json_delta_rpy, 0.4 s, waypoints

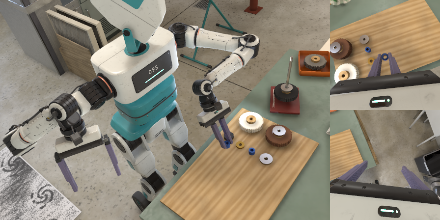R 367 -443 339, 31 -14 -94, -42 -91 0, 128. L 468 56 97, 50 -7 -86, -15 -99 0, 24. Camera 982 -548 1166, -57 39 -72, 68 72 -15

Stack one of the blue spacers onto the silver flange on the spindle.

{"right": {"position": {"x": -0.1, "y": 0.1, "z": 0.5}}, "left": {"position": {"x": 1.4, "y": 118.7, "z": 84.9}, "rotation": {"roll": -0.1, "pitch": 0.1, "yaw": 10.5}, "grip": 0.15}}
